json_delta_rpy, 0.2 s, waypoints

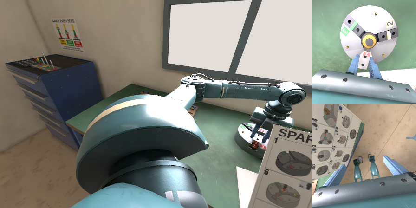R 475 -74 332, 0 0 -100, 0 -100 0, 110. L 530 359 83, 0 0 -100, 60 -80 0, 28. Base. Head 80 34. Camera 45 87 488, 15 82 -56, 98 -18 0

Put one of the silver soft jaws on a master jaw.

{"right": {"position": {"x": -0.2, "y": -0.1, "z": 0.1}}, "left": {"position": {"x": -0.2, "y": 0.1, "z": 0.9}, "rotation": {"roll": -0.3, "pitch": 0.2, "yaw": -0.8}, "grip": 0.17}, "base": {"forward": -0.5, "left": 0.3, "turn_left": 0.0}, "head": {"pan": -0.1, "tilt": 0.0}}
